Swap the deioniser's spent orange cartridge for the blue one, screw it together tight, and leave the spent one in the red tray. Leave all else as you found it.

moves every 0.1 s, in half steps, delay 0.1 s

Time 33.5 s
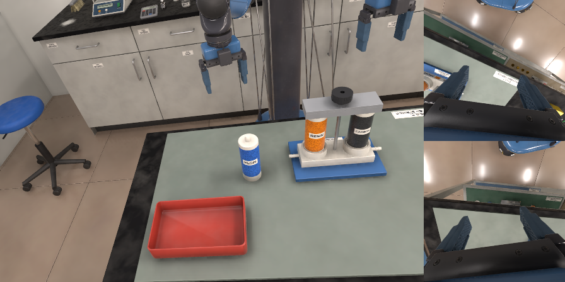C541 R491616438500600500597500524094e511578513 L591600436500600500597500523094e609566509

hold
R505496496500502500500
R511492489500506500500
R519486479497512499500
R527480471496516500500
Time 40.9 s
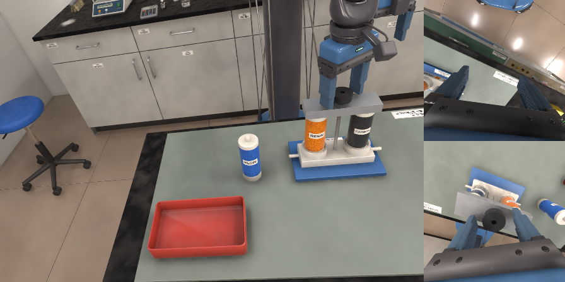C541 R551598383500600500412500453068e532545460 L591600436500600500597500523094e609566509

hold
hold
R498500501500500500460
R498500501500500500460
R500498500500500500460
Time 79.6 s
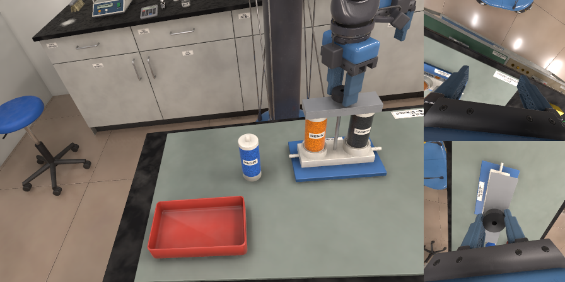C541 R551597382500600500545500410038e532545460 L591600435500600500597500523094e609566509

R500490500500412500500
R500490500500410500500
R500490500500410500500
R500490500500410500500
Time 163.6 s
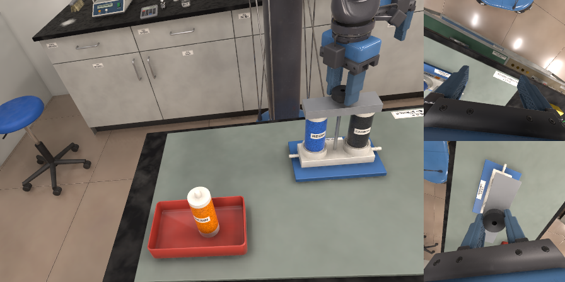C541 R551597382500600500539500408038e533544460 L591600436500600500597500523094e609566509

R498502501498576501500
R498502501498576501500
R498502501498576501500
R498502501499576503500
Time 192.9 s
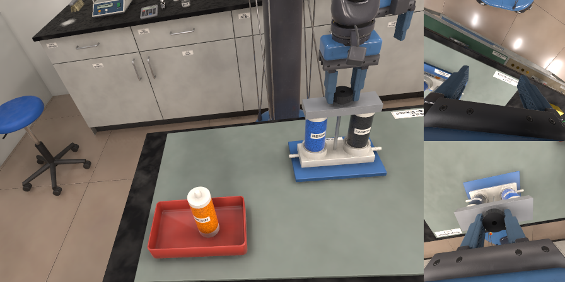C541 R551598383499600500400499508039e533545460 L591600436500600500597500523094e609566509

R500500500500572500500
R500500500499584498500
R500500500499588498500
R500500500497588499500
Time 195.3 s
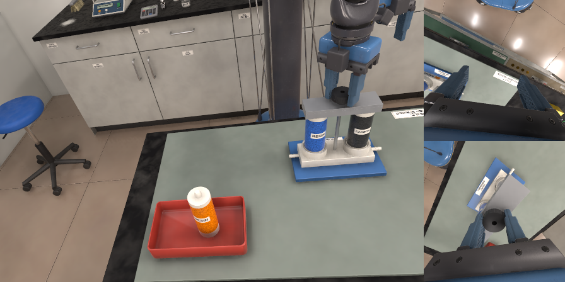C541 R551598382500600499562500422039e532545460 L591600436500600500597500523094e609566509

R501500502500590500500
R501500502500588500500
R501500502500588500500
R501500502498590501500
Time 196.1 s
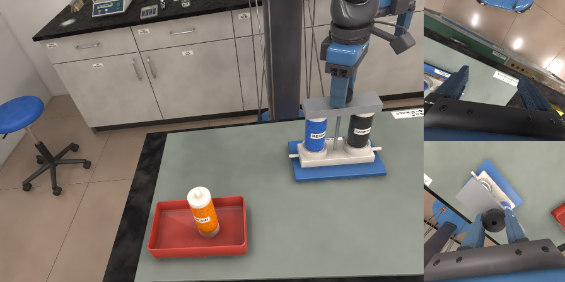C541 R551598383499600500436500423039e532544460 L591600436500600500597500523094e609566509

R500498500498548501500
R500498500498534501500
R500498500498518501500
hold
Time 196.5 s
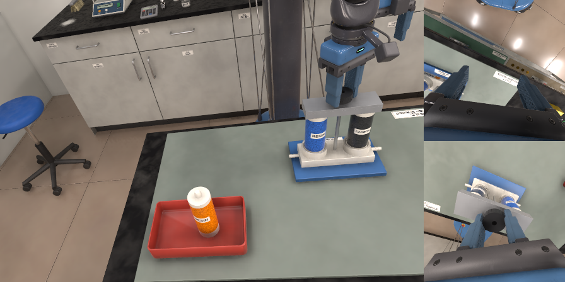C541 R551598383499600500412500453039e532545460 L591600436500600500597500523094e609566509

hold
R500498500498500501518
hold
hold
hold
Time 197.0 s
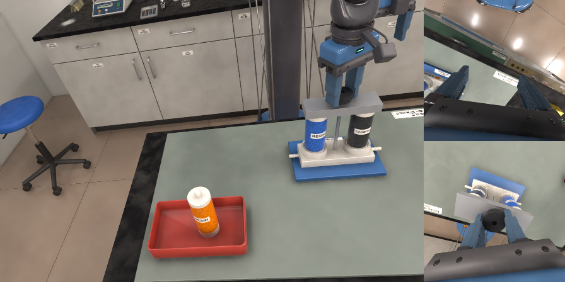C541 R551598383499600500411500455044e532545460 L591600436500600500597500523094e609566509

hold
hold
R500500500
hold
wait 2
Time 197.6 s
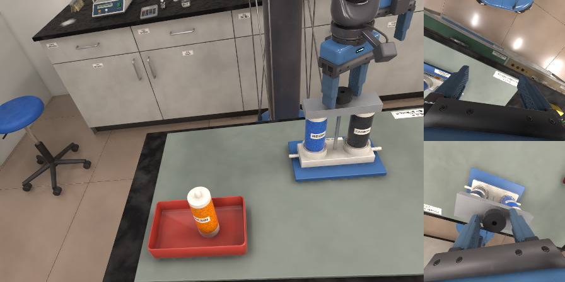C541 R551598382499600499411499455057e533545460 L591600436500600500597500523094e609566509

R500500500500486500500
R500500500500468500500
R500498500500452500500
R501498502500436500500
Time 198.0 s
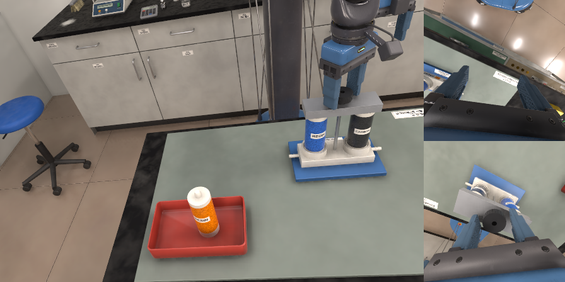C541 R551598382499600499420499441057e533545460 L591600436500600500597500523094e609566509

R501500502501418502500
R500500500501406502500
R500498500502400499500
R498498501502398499500
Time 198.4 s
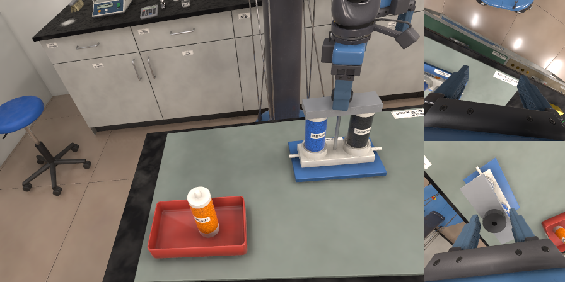C541 R551598382499600499472499404057e533545460 L591600436500600500597500523094e609566509

R498500501500398500500
R500500500500398500500
R500500500501398502500
R501498502501398502500
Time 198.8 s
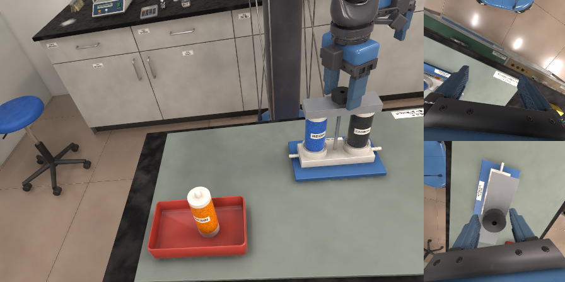C541 R551598382500600499548499412057e532545460 L591600436500600500597500523094e609566509

R501498502502398499500
R500500500502398499500
R500500500500398500500
R500500500500398500500
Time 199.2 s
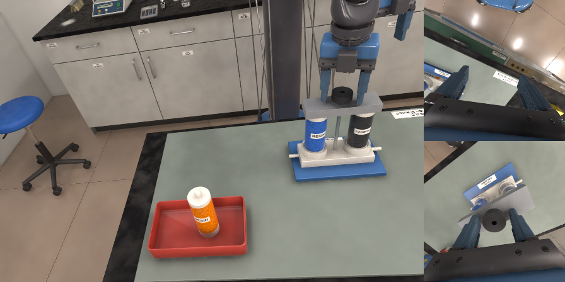C541 R551598382500600500596500472057e532544460 L591600436500600500597500523094e609566509

R500498500501398502500
R500498500501398502500
R501500502500400500500
R499500503500402500500
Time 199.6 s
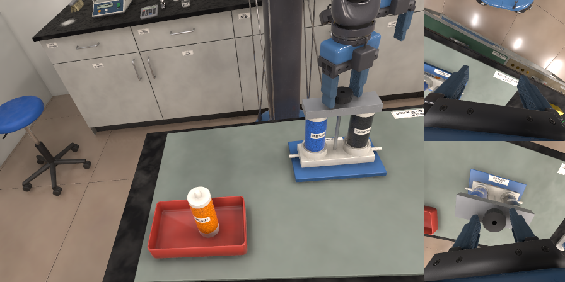C541 R551598382499600500588501548057e533544460 L591600436500600500597500523094e609566509

R499498503500412500500
R500498500500428500500
R500500500501446502500
R500500500501462502500
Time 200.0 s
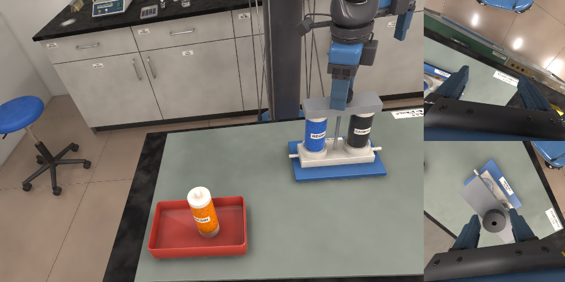C541 R551598382500600500544500590057e532545460 L591600436500600500597500523094e609566509

R500498500500480500500
hold
hold
R501500502500500500460
R501500502500500500460
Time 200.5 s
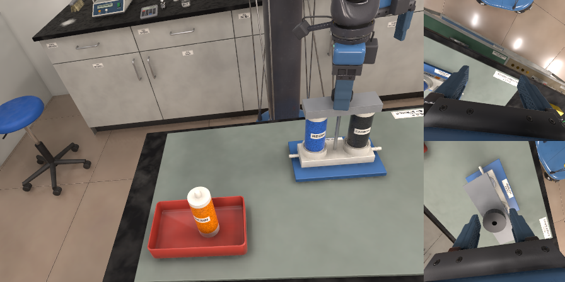C541 R551598382499600500532500595057e533545460 L591600436500600500597500523094e609566509

R500500500500500500460
R500500500500500500460
R500498500500500500461
hold
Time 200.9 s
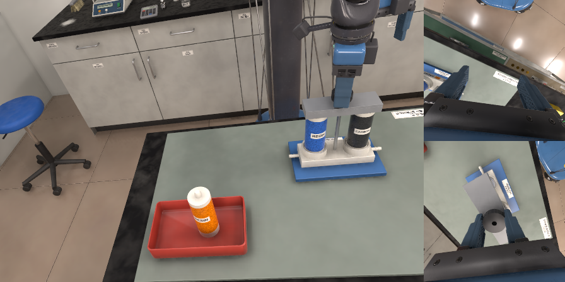C541 R551598382499600500531500595038e533545460 L591600436500600500597500523094e609566509

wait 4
R500498500500510500500
R500500500500518500500
R500500500500528500500
R500500500500536500500
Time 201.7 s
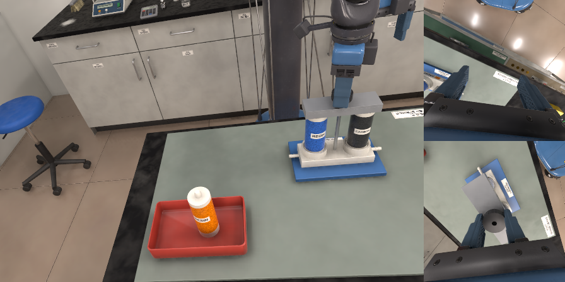C541 R551598382499600500538500593038e533545460 L591600436500600500597500523094e609566509

R500500500500546500500
R500500500500554500500
R500500500500556500500
R500500500500556500500
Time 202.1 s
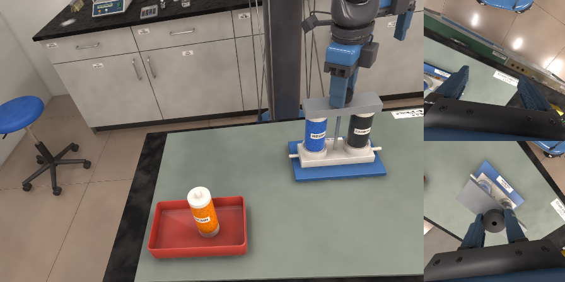C541 R551598382499600500567500574038e533544460 L591600436500600500597500523094e609566509

R500498500500558500500
R500498500498558501500
R500498500498558501500
R500498500498556501500
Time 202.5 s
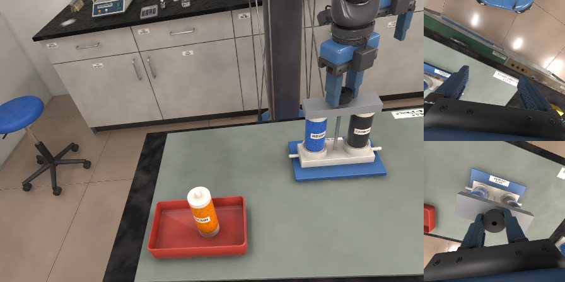C541 R551598382499600500592500539038e533544460 L591600436500600500597500523094e609566509

R500498500498556501500
R500498500498556501500
R500498500498550501500
R500498500498540501500
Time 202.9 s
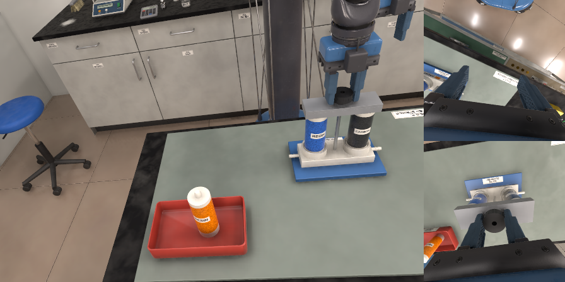C541 R551598382500600500600500496038e533544460 L591600436500600500597500523094e609566509

R500498500500530500500
R500498500500522500500
R500498500500512500500
hold
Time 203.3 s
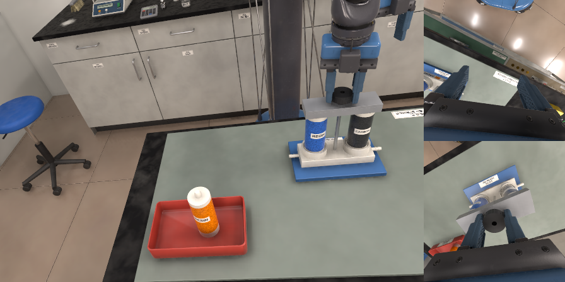C541 R551598382499600500596501472038e533544460 L591600436500600500597500523094e609566509

hold
R500498500500510500500
R500498500500520500500
R500498500500522500500
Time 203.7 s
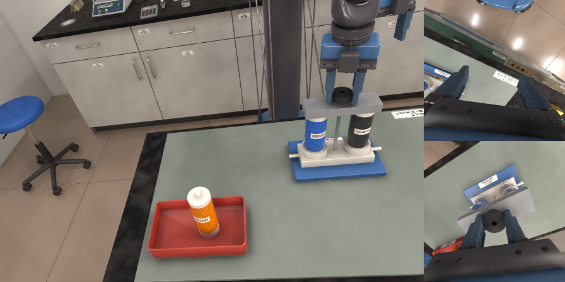C541 R551598382499600500594501467038e533544460 L591600436500600500597500523094e609566509

R500498500498522501500
R500498500498514501500
hold
hold
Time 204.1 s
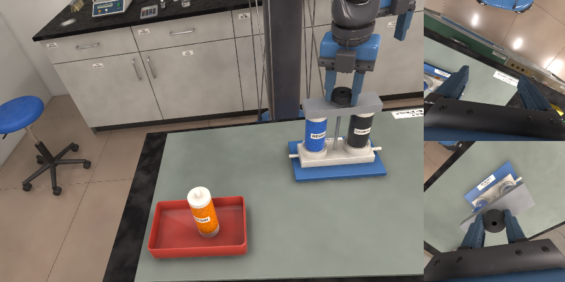C541 R551599382499600500589501454038e533545460 L591600436500600500597500523094e609566509

R500498500500510500500
R500498500499520498500
R500498500499524498500
R500498500500522500500
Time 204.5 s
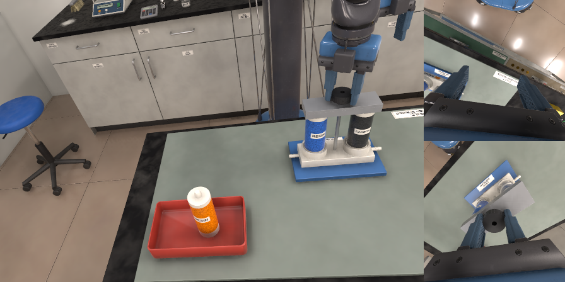C541 R551599382499600500585501447038e533544460 L591600436500600500597500523094e609566509

R500498500500514500500
hold
hold
R500498500499512498500
